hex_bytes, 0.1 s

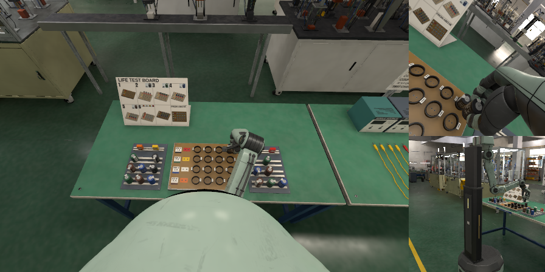R 157 790 481, 1 100 0, -1 0 100, 25, tips 20 33 148, 31 77 150, 7 77 149, -13 52 67. Base. Head 0 55. Camera 928, 0 82 57, 100 0 0

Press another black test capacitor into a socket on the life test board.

84F8287FF7F680D714E80800800800800800800800800800800800800800800800800800
